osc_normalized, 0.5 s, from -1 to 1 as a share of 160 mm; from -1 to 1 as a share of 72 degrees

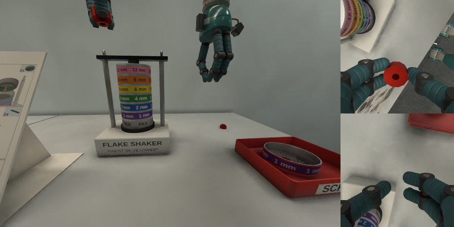R 472 -216 223, 0 1 -100, -100 -4 0, 14, tips 0 -16 145, 12 15 146, -12 15 146. L 435 21 315, 1 -3 -100, -97 -22 0, 20, tips 0 19 145, 12 -17 147, -12 -18 147. Base. Head -16 14. Camera 191 -25 201, 93 -27 -25, -28 -96 0

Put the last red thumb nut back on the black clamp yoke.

[0.369, -0.507, -0.401, 0.002, 0.000, -0.084, 0.31, 0.000, -0.012, -0.001, 0.000, 0.033, 0.000, 0.000, 0.019, 0.000, 0.421, 0.103, 0.138, -0.002, 0.014, 0.583, 0.92, 0.000, 0.000, 0.000, 0.000, 0.000, 0.000, 0.000, 0.000, 0.000, 0.000, 0.000, 0.000, 0.000, 0.000]
